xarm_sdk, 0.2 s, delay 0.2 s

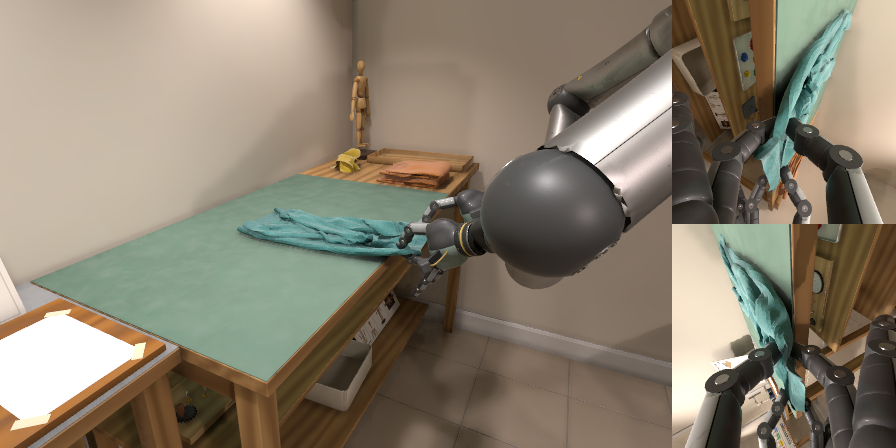R 525 -69 857, 84 34 -43, -46 0 -89, 0, tips 0 -10 147, 23 86 142, 0 8 149, -23 85 142. L 526 57 856, 84 -34 -43, 46 0 89, 1, tips 0 9 146, 23 -89 140, 0 -9 149, -23 -87 141. Base. Camera 280 785 1207, 46 -81 -36, -87 -48 -1
right.set_servo_cartesian([525.2, -69.3, 856.8, -115.9, 8.9, -72.3])
right.set_gripper_position(2)
right.move_thumb(0.0, -9.9, 146.6)
right.move_index(23.0, 85.8, 142.1)
right.move_middle(0.0, 8.2, 148.6)
right.move_ring(-23.0, 85.4, 142.0)
left.set_servo_cartesian([526.3, 56.5, 856.1, 115.7, 8.8, 72.0])
left.set_gripper_position(3)
left.move_thumb(0.0, 9.1, 146.3)
left.move_index(23.0, -89.3, 139.8)
left.move_middle(0.0, -9.1, 148.6)
left.move_ring(-23.0, -86.7, 140.7)
base.move(0.0, 0.0, 0.0)

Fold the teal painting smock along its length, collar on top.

right.set_servo_cartesian([494.1, -69.1, 883.9, -120.7, 10.4, -73.1])
right.set_gripper_position(0)
right.move_thumb(0.0, 8.5, 137.5)
right.move_index(23.0, 88.2, 139.6)
right.move_middle(0.0, -19.5, 133.5)
right.move_ring(-23.0, 80.6, 143.7)
left.set_servo_cartesian([494.8, 57.1, 884.1, 121.0, 10.6, 72.9])
left.set_gripper_position(0)
left.move_thumb(0.0, -8.3, 137.3)
left.move_index(23.0, -88.4, 140.4)
left.move_middle(0.0, 18.9, 134.4)
left.move_ring(-23.0, -80.1, 144.6)
base.move(-0.2, 0.0, 0.0)
